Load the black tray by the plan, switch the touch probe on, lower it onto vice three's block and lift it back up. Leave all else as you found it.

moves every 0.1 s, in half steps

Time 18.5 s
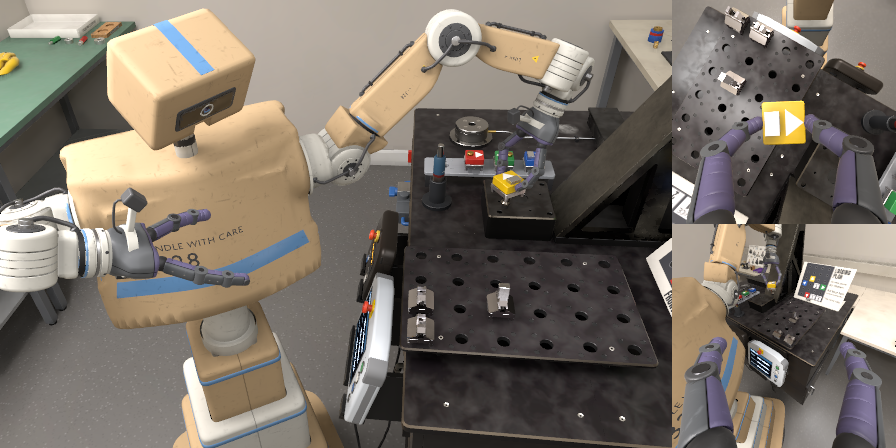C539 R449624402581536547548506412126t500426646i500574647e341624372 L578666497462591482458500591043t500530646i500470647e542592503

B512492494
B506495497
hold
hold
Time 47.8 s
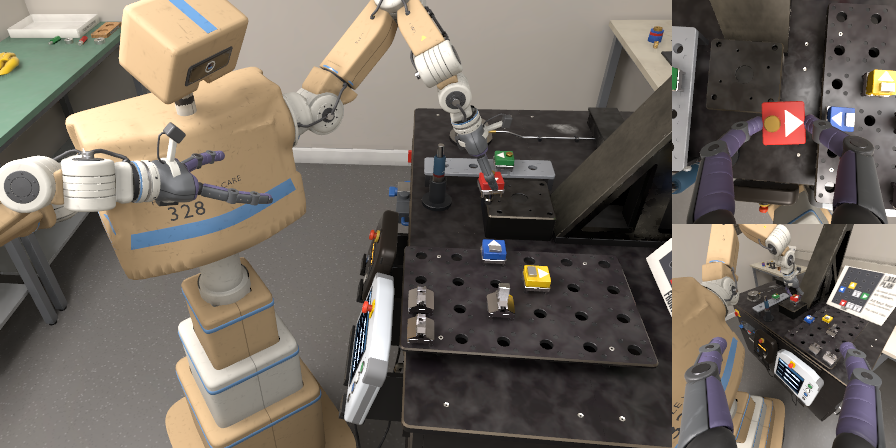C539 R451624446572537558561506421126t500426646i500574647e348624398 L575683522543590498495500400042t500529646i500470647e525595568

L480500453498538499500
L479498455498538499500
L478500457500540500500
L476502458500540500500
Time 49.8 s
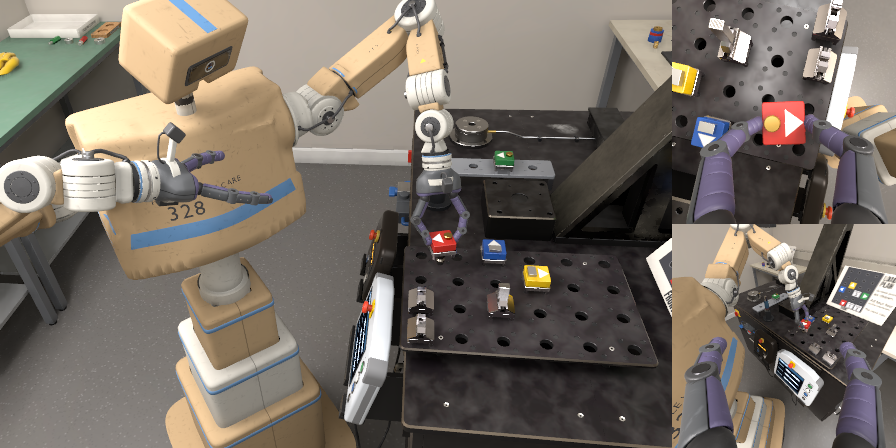C539 R451624446572537558561506421126t500426646i500574647e348624398 L542694486505591458401500489042t500529646i500470647e536607566

L455508478499532502500
L462506483500526500500
L470504488500520500500
L480502492500514500500
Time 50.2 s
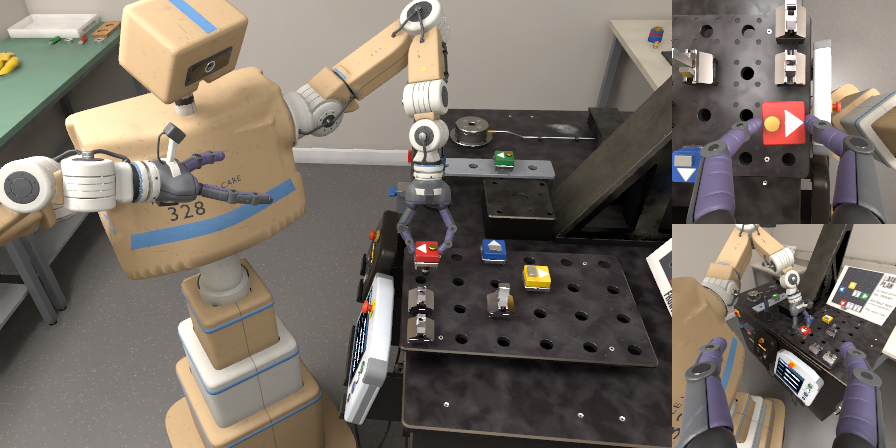C539 R451624446572537558561506421126t500426646i500574647e348624398 L534697482497591458400500509042t500529646i500470647e538607561

L486498497499508502500
hold
hold
L497494501
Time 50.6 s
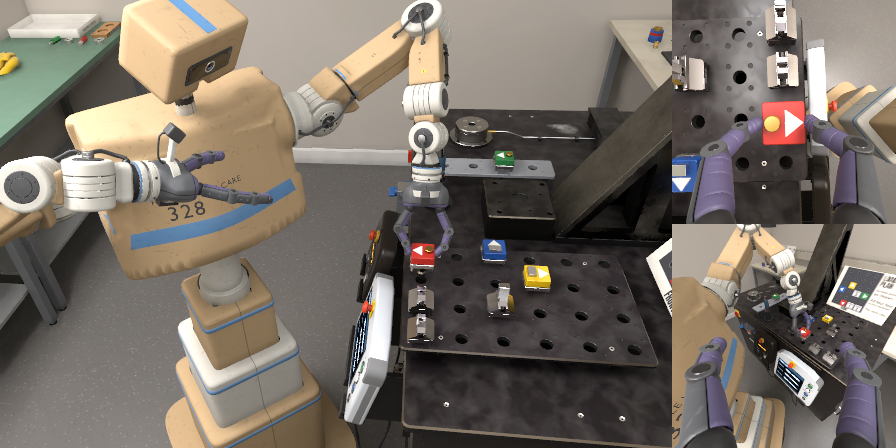C539 R451624446572537558561506421126t500426646i500574647e348624398 L532697481494591458401499512042t500529646i500470647e539608560

hold
L497498501
L496504499499500497500
L496512499
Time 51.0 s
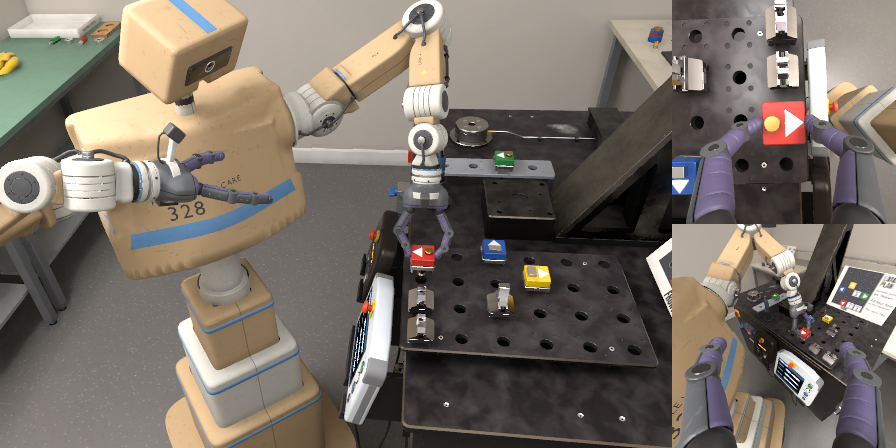C539 R451624446572537558561506421126t500426646i500574647e348624398 L532698481495590458401500512042t500529646i500470647e539608560

L497522501
L497530501
L497534503
L497528501
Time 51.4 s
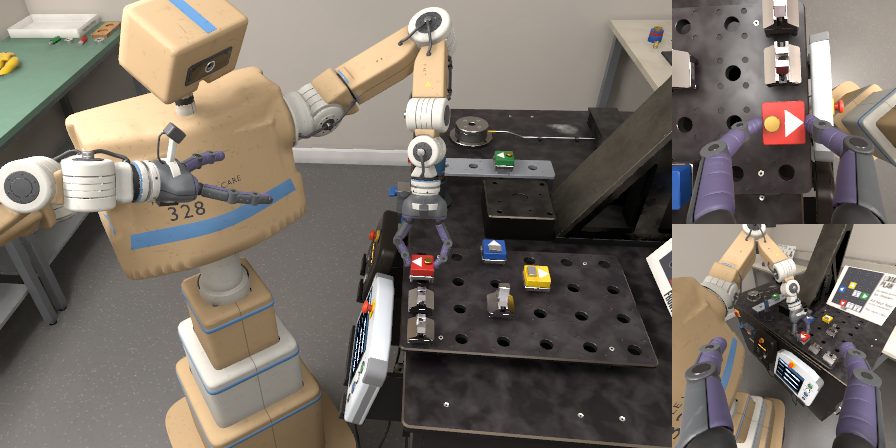C539 R451624446572537558561506421126t500426646i500574647e348624398 L532706481495590458401500512042t500529646i500470647e542611557

L497520503
L497512503
L497506503
L497500501
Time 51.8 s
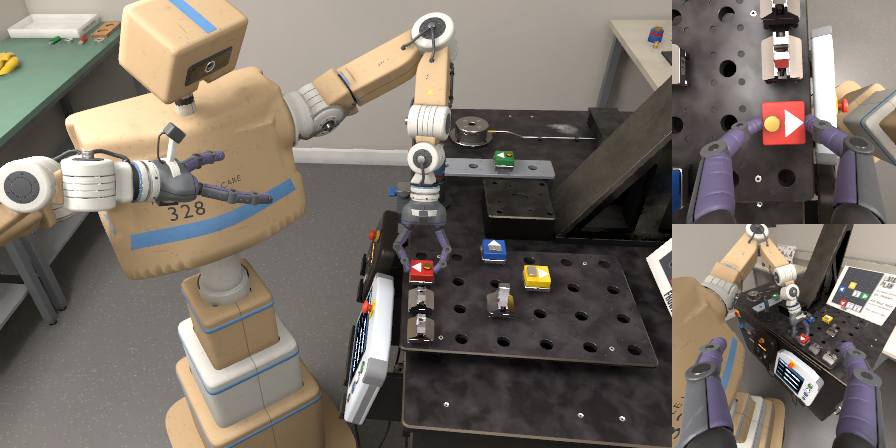C539 R451624446572537558561506421126t500426646i500574647e348624398 L532709481495590457401500512042t500529646i500470647e543614556

L497498501
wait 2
L497500501501500498500t500493499i500511498
Lt500499500i500501500
Lt500502500i500498500
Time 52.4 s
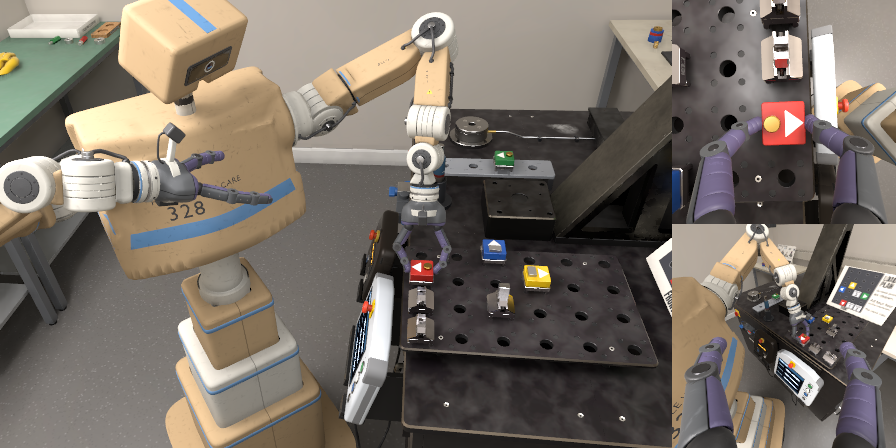C539 R451624446572537558561506421126t500426646i500574647e348624398 L532709481496590458401501512044t500530646i500470647e543614555

Lt500504500i500496500
Lt500511500i500490500
Lt500512500i500489500
Lt500508500i500493500
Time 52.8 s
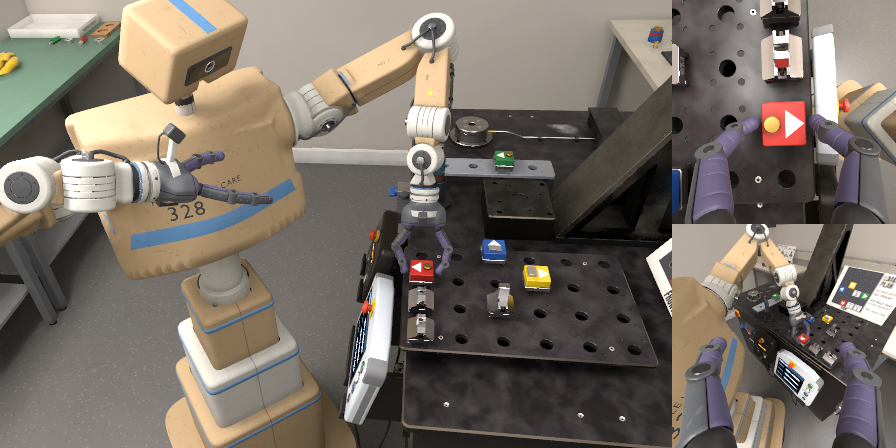C539 R451624446572537559561506421126t500426646i500574647e348624398 L532710481496590458401501512057t500537646i500464647e543614555

hold
hold
Lt500499500
L497486501
L497468501
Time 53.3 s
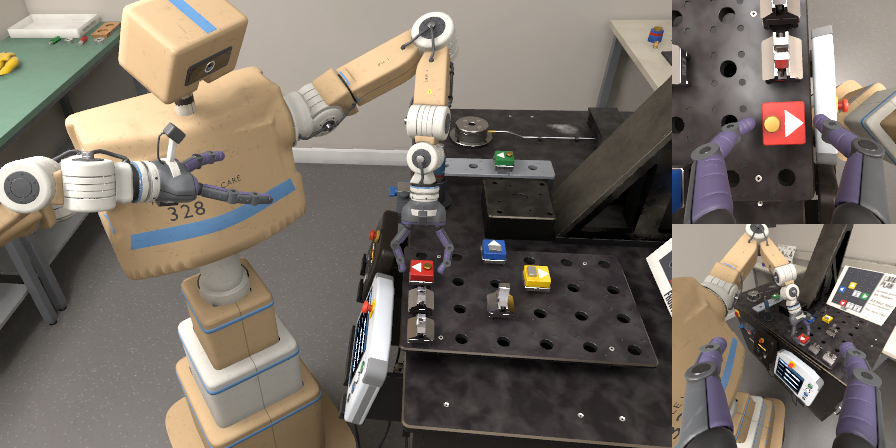C539 R451624446572537558561506421126t500426646i500574647e348624398 L532708481496590458401501512066t500541646i500459647e543613556

L500454504500496500500
L507450509500488500500
L526454527500478500500
L552458548501468498500e472492560
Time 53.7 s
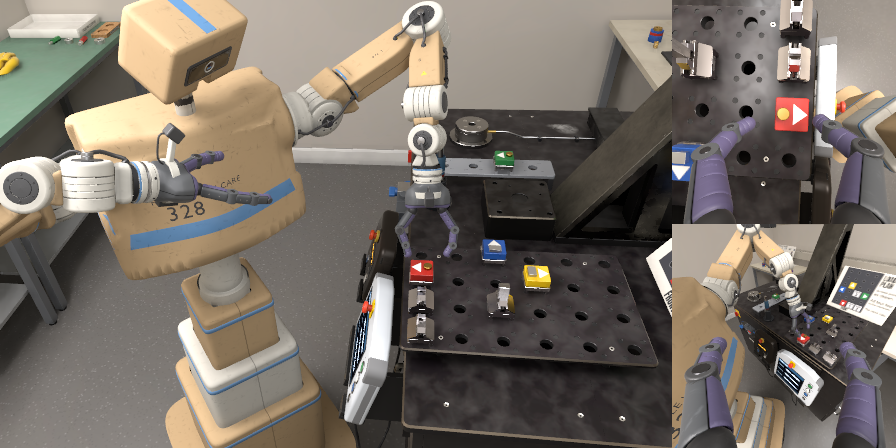C539 R451624446572536559561506421126t500426646i500574647e348624398 L535700483499590457400501504066t500541646i500459647e539610562

L568468568501464498500e466498568
L574474579501462498500e459494566
L576478586501462498500
L572482589503464499500
